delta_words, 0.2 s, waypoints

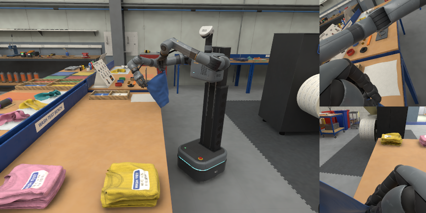R -111 392 1567, 60 80 -6, -9 0 -100, 0, tips 16 43 124, 24 51 125, 6 50 125, -13 48 121. L 36 267 1588, 13 99 10, 50 2 -86, 0, tips 15 -47 120, 24 -55 124, 6 -57 124, -13 -51 121. Base. Camera 606, 0 35 94, 100 -1 0

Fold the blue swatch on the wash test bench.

R left 19 up 17 away 6 tipaway 1 ccw 1 tipleft 7t506535482i498477489m500488493r500500500 L left 2 down 6 away 2 cw 3 tipleft 1t506477488i499516492m500510496r500500500 B500500500
